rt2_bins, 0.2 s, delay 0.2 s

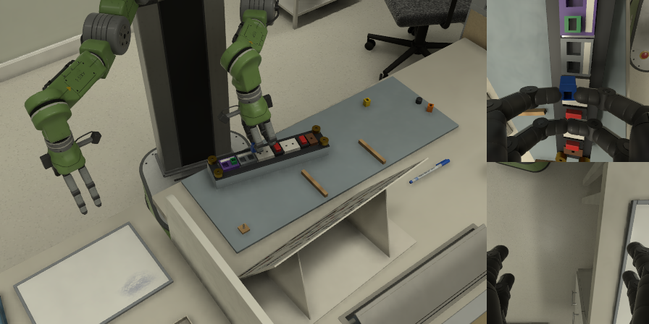R 407 -428 92, 0 0 -100, 97 25 0, 126, tips 18 -74 147, 18 74 147, -18 74 147, -18 -74 147. L 450 43 91, 20 14 -97, -98 4 -19, 11, tips 19 13 131, 18 -14 130, -18 -6 130, -18 6 130. Base. Camera 1370 -361 1129, -63 24 -74, 37 93 -2

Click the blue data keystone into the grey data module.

0 128 128 128 128 128 128 0 128 128 128 128 128 128 128 128 128 128 128 128 128 128 127 128 128 128 255 128 128 128 128 128 128 128 128 128 128 128 128 128 128 128
